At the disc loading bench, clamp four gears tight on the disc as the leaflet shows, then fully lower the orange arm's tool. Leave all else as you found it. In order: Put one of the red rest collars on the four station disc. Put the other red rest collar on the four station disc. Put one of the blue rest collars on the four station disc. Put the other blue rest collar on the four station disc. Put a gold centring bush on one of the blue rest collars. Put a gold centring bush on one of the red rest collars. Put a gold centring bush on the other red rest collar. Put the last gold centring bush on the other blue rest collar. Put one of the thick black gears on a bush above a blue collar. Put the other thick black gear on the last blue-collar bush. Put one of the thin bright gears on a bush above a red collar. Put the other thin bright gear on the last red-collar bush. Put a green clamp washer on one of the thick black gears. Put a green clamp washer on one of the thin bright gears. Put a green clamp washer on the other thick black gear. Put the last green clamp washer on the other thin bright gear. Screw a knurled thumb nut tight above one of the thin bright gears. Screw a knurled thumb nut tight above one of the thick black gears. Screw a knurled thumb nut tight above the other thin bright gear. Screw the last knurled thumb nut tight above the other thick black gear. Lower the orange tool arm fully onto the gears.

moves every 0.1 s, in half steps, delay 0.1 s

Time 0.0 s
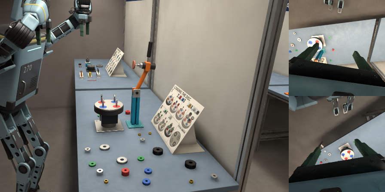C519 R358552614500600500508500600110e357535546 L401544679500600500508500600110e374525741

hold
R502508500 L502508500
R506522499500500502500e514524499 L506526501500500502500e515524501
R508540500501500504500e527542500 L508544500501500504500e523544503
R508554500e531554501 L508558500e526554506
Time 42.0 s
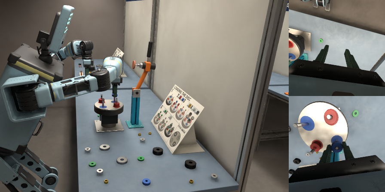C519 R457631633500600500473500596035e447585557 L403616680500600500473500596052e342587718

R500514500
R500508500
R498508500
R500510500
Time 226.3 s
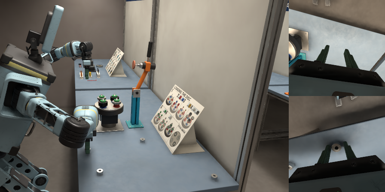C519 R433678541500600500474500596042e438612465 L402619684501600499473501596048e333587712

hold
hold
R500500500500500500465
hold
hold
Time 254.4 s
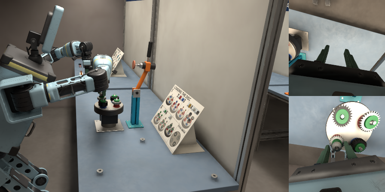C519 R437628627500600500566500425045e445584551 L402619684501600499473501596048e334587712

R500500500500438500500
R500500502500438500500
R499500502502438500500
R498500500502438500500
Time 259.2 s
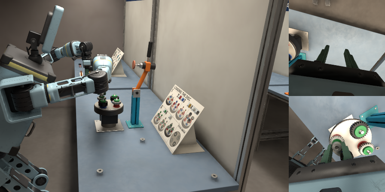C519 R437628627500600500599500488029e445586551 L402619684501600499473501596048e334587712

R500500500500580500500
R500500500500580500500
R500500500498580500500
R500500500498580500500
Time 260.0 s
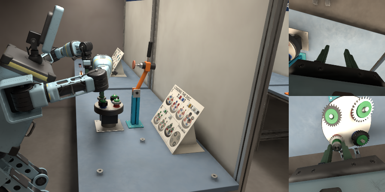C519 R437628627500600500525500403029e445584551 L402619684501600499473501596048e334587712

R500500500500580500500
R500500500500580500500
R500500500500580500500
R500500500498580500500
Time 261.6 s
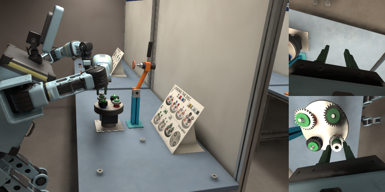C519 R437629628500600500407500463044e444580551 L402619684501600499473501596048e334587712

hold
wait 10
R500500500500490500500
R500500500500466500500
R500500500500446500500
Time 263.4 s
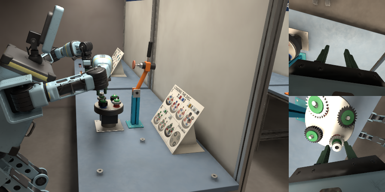C519 R437628628500600500437500422045e444582551 L402619684501600499473501596048e334587712

R500500500500438500500
R500500500500438500500
R500500500502438500500
R500500500502438500500
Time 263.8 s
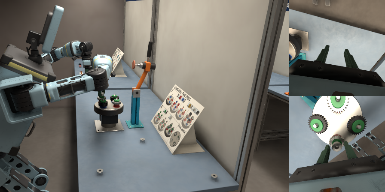C519 R437629627500600500479500402045e445583551 L402619684501600499473501596048e334587712

R500500500500438500500
R500500500500438500500
R500502500500438500500
R500502500500438500500
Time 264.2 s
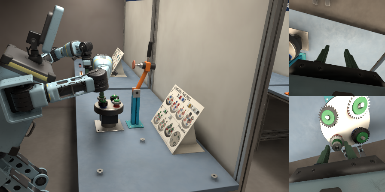C519 R437628628500600501525501403045e445584551 L402619684501600499473501596048e334587712

R500500500500438500500
R500498500500440500500
R500500500500440500500
R500500500500438500500
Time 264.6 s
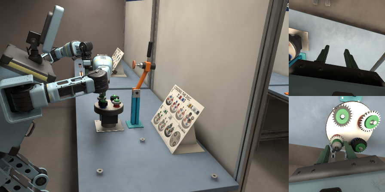C519 R437628627499600500566501425045e445585551 L402619684501600499473501596048e334587712

R500500500500438500500
R500500500500438500500
R500500500500438500500
R500500500502438500500
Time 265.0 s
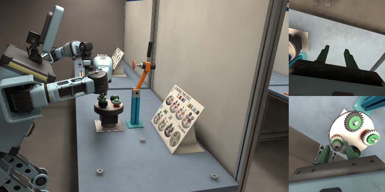C519 R437629627499600500593501462045e445586552 L402619684501600499473501596048e334587712

R500500500502438500500
R500500500500438500500
R500500500500438500500
R500500500500438500500
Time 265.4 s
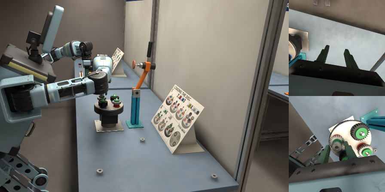C519 R437629627499600500600501508045e445587552 L402619684501600499473501596048e334587712

R500500500500448500500
R500500500500472500500
R500500500500492500500
hold
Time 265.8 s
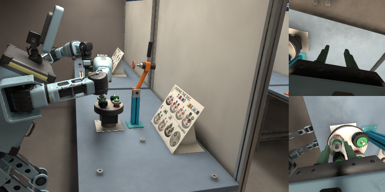C519 R437629627499600500593501537045e445588552 L402619684501600499473501596048e334587712

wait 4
R500500500500500500495
hold
R500500500500500500495
hold
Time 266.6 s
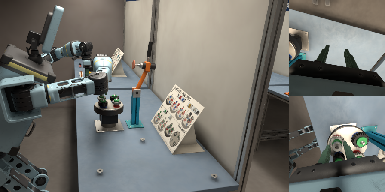C519 R437629627499600500593501537040e445588552 L402619684501600499473501596048e334587712

R500500500500500500495
hold
R500500500500500500495
hold
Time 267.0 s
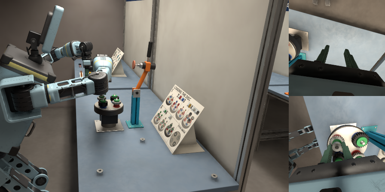C519 R437629627499600500593501537030e445588552 L402619684501600499473501596048e334587712

R500500500500500500495
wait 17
R500500500500512500500
R500500500500544500500
R500500500500570500500
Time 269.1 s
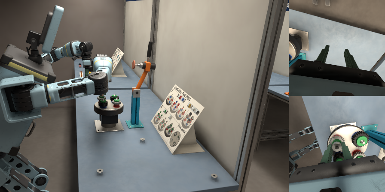C519 R437629628499600500595501530029e445588552 L402619684501600499473501596048e334587712

R500500500500578500500
R500500500500580500500
R500500500500580500500
R500500500500580500500
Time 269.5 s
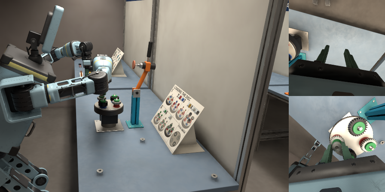C519 R437629627499600501596501473029e445587552 L402619684501600499473501596048e334587712

R500500500500580500500
R500500500500580500500
R500500500498580500500
R500500500498580500500
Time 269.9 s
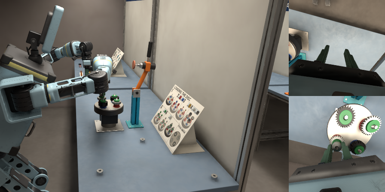C519 R437629627500600501564501423029e445586551 L402619684501600499473501596048e334587712

R500500500500580500500
R500500500500580500500
R500500500500580500500
R500500500500580500500
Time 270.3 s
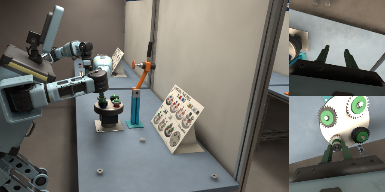C519 R437629627500600500509500400029e445585551 L402619684501600499473501596048e334587712

R500500500500580500500
R500500500500580500500
R500500500500580500500
R500500500500580500500
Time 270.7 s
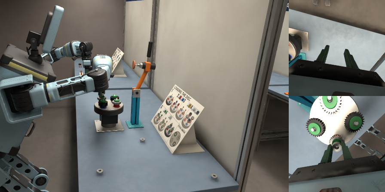C519 R437629627500600500452500412029e445584551 L402619684501600499473501596048e334587712

R500500500500580500500
R500500500500580500500
R500500500500568500500
R500500500500536500500
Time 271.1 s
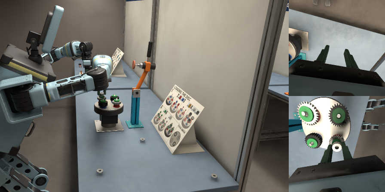C519 R437629627500600500411500454029e445583551 L402619684501600499473501596048e334587712

hold
R500500500500502500500
hold
hold
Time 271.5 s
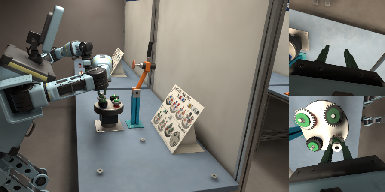C519 R437629627500600500407500463029e445582551 L402619684501600499473501596048e334587712

R500500500500500500516
hold
hold
hold
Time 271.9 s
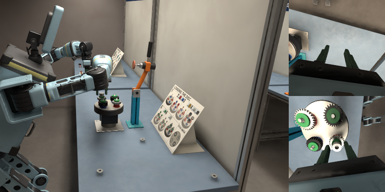C519 R437629627500600500407500463045e445582551 L402619684501600499473501596048e334587712

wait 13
R500500500500490500500
R500500500500466500500
R500500500500446500500
R500500500500440500500
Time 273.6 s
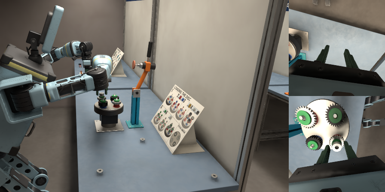C519 R437629627500600500412500453045e445583551 L402619684501600499473501596048e334587712

R500500500500438500500
R500500500500438500500
R500500500500438500500
R500500502500438500500
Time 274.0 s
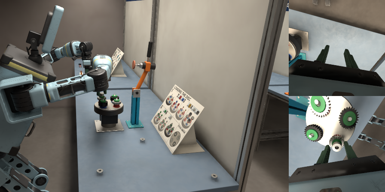C519 R437629627500600500442500419045e445584551 L402619684501600499473501596048e334587712

R500500502500438500500
R498500500500440500500
R500500500502440500500
R500500500502438500500
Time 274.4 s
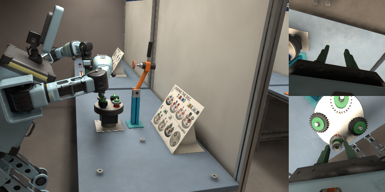C519 R437629628500600500485500401045e445585551 L402619684501600499473501596048e334587712

R500500498500438500500
R498500499500438500500
R500500500500438500500
R500500500500438500500
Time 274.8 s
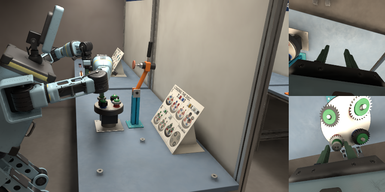C519 R437629627500600501531501405045e445586551 L402619684501600499473501596048e334587712

R500500500500438500500
R500500500500438500500
R500500502500438500500
R500500502500438500500
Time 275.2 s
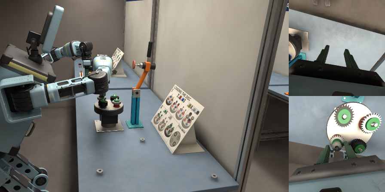C519 R437629627499600501570501429045e445587551 L402619684501600499473501596048e334587712

R500500500500438500500
R500500500500440500500
R500500500500438500500
R500500500500438500500
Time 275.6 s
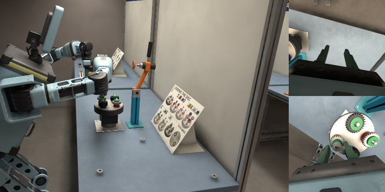C519 R437629628499600500595501468045e445588552 L402619684501600499473501596048e334587712

R500500500502438500500
R500500500502438500500
R501500498500438500500
R502500500500448500500
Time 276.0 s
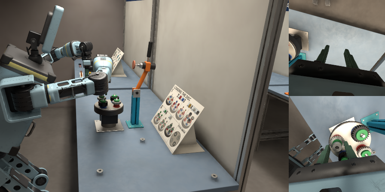C519 R437629628499600500599501514045e445588552 L402619684501600499473501596048e334587712

R500500500500472500500
hold
hold
hold
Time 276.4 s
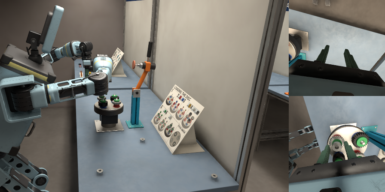C519 R437629627499600500593501537045e445589552 L402619684501600499473501596048e334587712

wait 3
R500500500500500500495
hold
R500500500500500500495
hold
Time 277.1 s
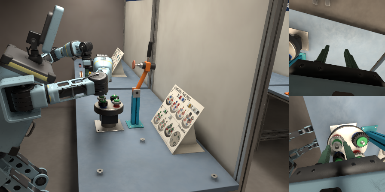C519 R437629627499600500593501537036e445589552 L402619684501600499473501596048e334587712

R500500500500500500495
hold
R500500500500500500495
hold
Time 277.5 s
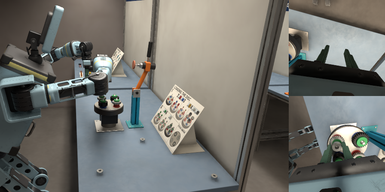C519 R437629627499600500593501537030e445589552 L402619684501600499473501596048e334587712

hold
hold
R500500500500500500495
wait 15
R500500500500512500500
R500502500500542500500
R500502500500570500500
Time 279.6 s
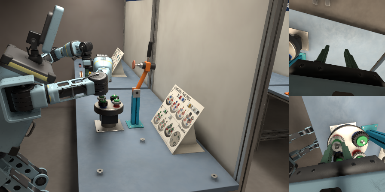C519 R437629627499600500595501530029e445589552 L402619684501600499473501596048e334587712

R500502500500580500500
R500500500500580500500
R500500500500580500500
R500500500500580502500
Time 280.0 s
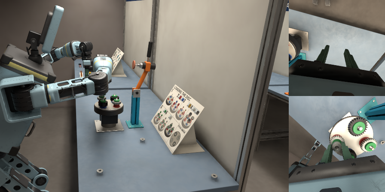C519 R437629627499600501596501472029e445588552 L402619684501600499473501596048e334587712

R500500500500580502500
R500500500498580500500
R500500500498580500500
R500500500500580500500
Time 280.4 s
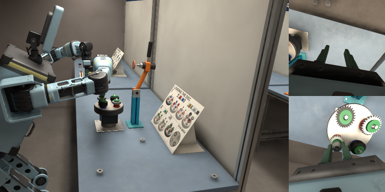C519 R437629627499600501564501423029e445587551 L402619684501600499473501596048e334587712

R500500500500580500500
R500500500500580500500
R500500500500578500500
R500500500500580500500
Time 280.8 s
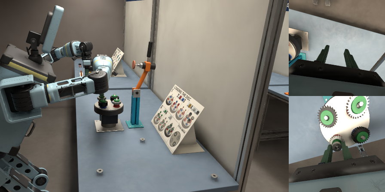C519 R437629627500600501509501400029e445586551 L402619684501600499473501596048e334587712

R500500500500580500500
R500500500500580500500
R500500500500580500500
R500500500500580500500
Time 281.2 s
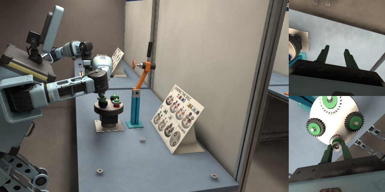C519 R437629627500600501452501412029e445585551 L402619684501600499473501596048e334587712

R500500500500580500500
R500500500500580500500
R500500500500568500500
R500500500500536500500
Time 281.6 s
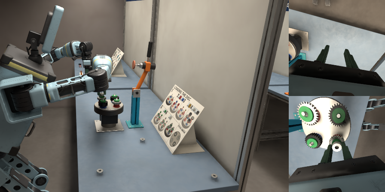C519 R437629628501600501411501454029e445584551 L402619684501600499473501596048e334587712

hold
hold
R500500500500500500516
hold
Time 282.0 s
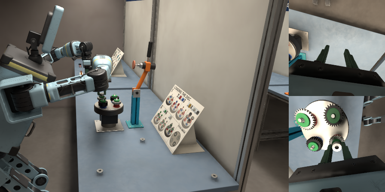C519 R437629628501600501407501463029e445584551 L402619684501600499473501596048e334587712

hold
hold
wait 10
R500500500500490500500
R500500500500466500500
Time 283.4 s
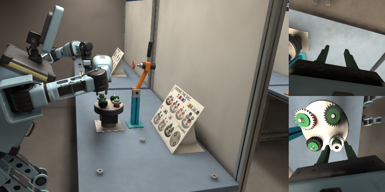C519 R437629628501600501407501463045e445584551 L402619684501600499473501596048e334587712

R500500500500448500500
R500500500500440500500
R500500500500438500500
R500500500500438500500
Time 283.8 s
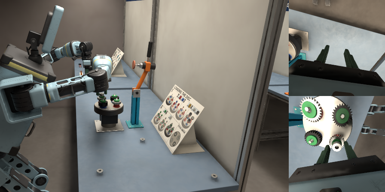C519 R437629628500600501425501434045e445584551 L402619684501600499473501596048e334587712

R500500500500438500500
R500500500500438500500
R500500500500438500500
R500500500502438500500
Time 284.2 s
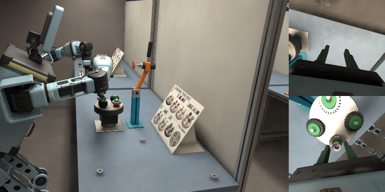C519 R437629627500600501462501407045e445586551 L402619684501600499473501596048e334587712

R500500502502438500500
R500500500500438500500
R500500500500438500500
R500500500500440500500
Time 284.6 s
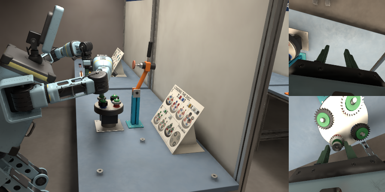C519 R437629627499600501508501400045e445587551 L402619684501600499473501596048e334587712

R500500500500440500500
R498500500500438500500
R500500500500438500500
R500500500500438500500
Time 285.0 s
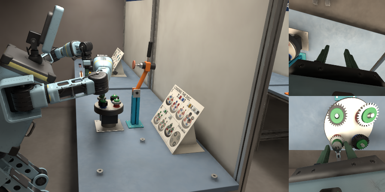C519 R437629628499600501552502414045e445587551 L402619684501600499473501596048e334587712

R500500500500438500500
R500500500500438500500
R500500500502438500500
R500500500502438500500
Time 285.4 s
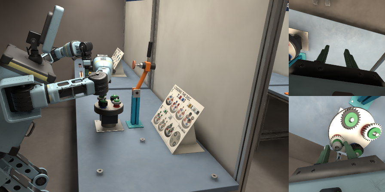C519 R437629628498600500585502447045e445588552 L402619684501600499473501596048e334587712

R500500500500438500500
R500500500500440500500
R500500500500440500500
R501500498500438500500
